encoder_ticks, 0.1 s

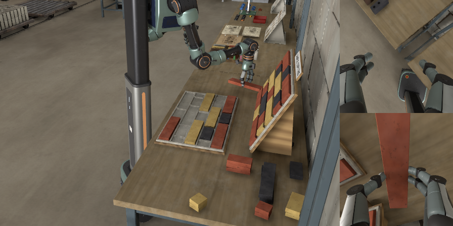R joints 14 0 89 0 -103 -27, 490 -235 930, -1 0 -100, 89 46 -1, 44, tips 0 -30 145, 12 31 146, -12 31 146. L joints -17 9 132 -1 -92 102, 400 290 1010, 39 14 -91, 16 -98 -8, 102, tips 0 60 146, 12 -59 147, -12 -59 147. Torso joints 879. Base. Camera -702 -1860 1791, 35 81 -48, 92 -39 0
2204,2043,3062,2043,876,1736,44,0,-30,145,12,31,146,-12,31,146,1859,2151,3551,2036,997,3210,102,0,60,146,12,-59,147,-12,-59,147,879,0,0,2048

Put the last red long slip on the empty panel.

2151,2039,3132,2039,860,1834,29,0,-2,134,12,7,139,-12,7,139,1858,2151,3551,2037,998,3210,102,0,59,145,12,-59,147,-12,-59,147,880,0,0,2048
